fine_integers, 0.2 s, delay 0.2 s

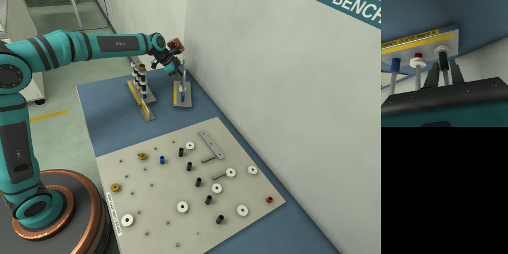R 892 5 64, 49 -39 -78, 62 79 0, 25. Base. Camera 304 -654 701, 48 45 -75, 76 -64 10
89171,514,6396,8091,23535,-2860,2478,0,0,0

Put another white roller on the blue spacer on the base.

86457,2314,9388,8105,23527,-2841,2478,-14,-20,-4
